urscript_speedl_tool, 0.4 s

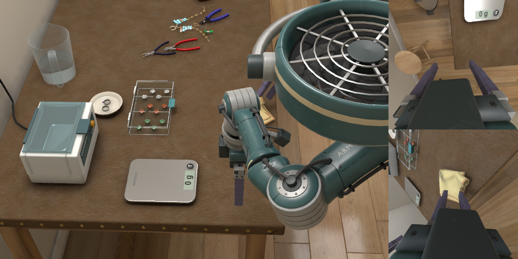R 155 984 1070, -53 82 -22, 76 58 31, 27. L 57 886 686, 0 100 0, 6 0 100, 80. Camera 1046, -3 72 69, 100 4 0

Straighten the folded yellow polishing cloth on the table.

speedl(in_tool([0.039, -0.064, 0.007, -0.66, 0.00, 0.01]), a=5) # right
rq_move(114) # right
speedl(in_tool([0.000, 0.000, 0.000, 0.00, 0.00, 0.00]), a=5) # left
rq_move(0) # left
